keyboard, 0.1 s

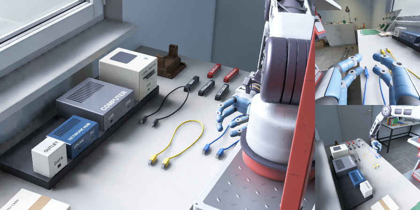R 226 838 1298, -60 24 -76, -79 0 62, 24, tips 18 -20 147, 18 20 147, -18 20 147, -18 -20 147. Base. Camera 1661, 1 51 86, 100 -2 0

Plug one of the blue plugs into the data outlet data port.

> a1 f4 s2 x1
